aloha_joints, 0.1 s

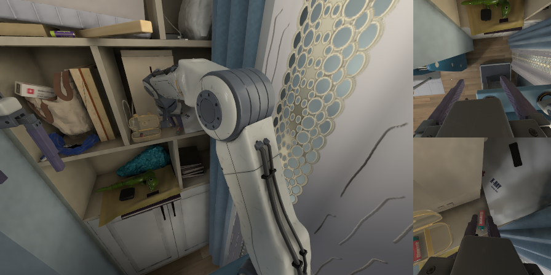R joints -15 20 80 -28 55 54, 830 -132 39, 51 -26 -82, -45 -89 0, 20. L joints 5 -5 88 0 97 -5, 572 211 119, 0 0 -100, 0 -100 0, 80. Torso joints 760. Camera 244 -34 324, 79 -32 -52, -37 -93 0
[0.089, -0.083, 1.528, 0.000, 1.697, -0.089, 1.00, -0.267, 0.354, 1.400, -0.488, 0.965, 0.935, 0.25, 0.760]

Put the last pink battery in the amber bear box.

[0.089, -0.083, 1.528, 0.000, 1.697, -0.089, 1.00, -0.267, 0.356, 1.412, -0.493, 0.953, 0.942, 0.25, 0.760]
